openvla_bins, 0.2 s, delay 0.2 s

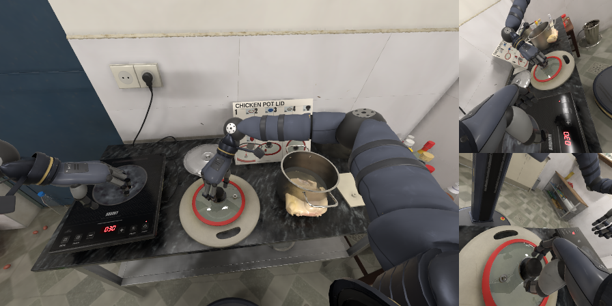R -36 132 597, 0 73 68, -62 54 -57, 49, tips 15 15 125, 24 79 125, 6 78 125, -10 41 66, -21 39 60. L -320 121 462, 0 73 69, -84 38 -40, 60, tips 15 -10 125, 21 -84 125, 4 -84 125, -12 -85 122, -27 -87 109. Base. Head -18 43. Camera 577, 0 -73 -68

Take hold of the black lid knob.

128 128 128 127 69 73 130 128 128 128 128 128 128 128 128 128 128 128 128 128 128 128 128 128 128 128 128 128 159 128 128 128 128 128 128 128 128 128 128 128 128 128 128 128 128 128 128 128 128
